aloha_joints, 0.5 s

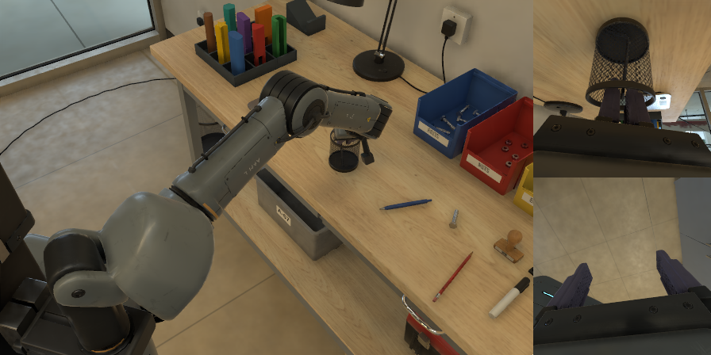R joints 141 22 -91 116 -78 49 -33, 318 -31 372, 1 7 -100, 69 -72 -4, 94. L joints -49 124 -33 63 -35 24 -151, 230 901 83, -29 48 -83, -91 -41 8, 13. Torso joints 428. Base. Camera 382 -184 1046, -23 66 -71, 96 29 -4
[-0.857, 2.162, -0.572, 1.102, -0.603, 0.420, -2.634, 0.14, 2.462, 0.385, -1.592, 2.022, -1.367, 0.860, -0.584, 1.00, 0.428, 0.000, 0.000, 0.000]

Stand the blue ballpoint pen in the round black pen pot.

[-0.468, 2.222, -0.644, 1.354, -0.690, 0.260, -2.373, 0.22, 2.462, 0.385, -1.591, 2.023, -1.367, 0.861, -0.583, 1.00, 0.428, 0.000, 0.000, 0.000]
